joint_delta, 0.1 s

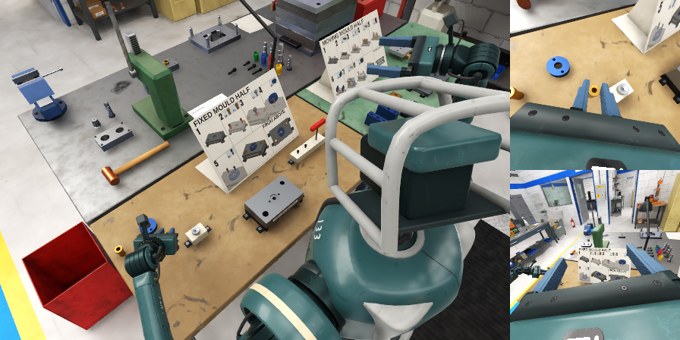R joints 15 64 65 135 -80 89 13, 302 -358 533, 93 34 -16, 36 -93 8, 110. L joints 16 41 -16 104 -118 61 -22, 526 229 96, 55 -50 -67, -67 -74 1, 21. Torso joints 466. Base. Camera -10 322 948, 48 -41 -77, -68 -73 -3

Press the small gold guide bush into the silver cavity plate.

L534498482539508542522490 B500500500
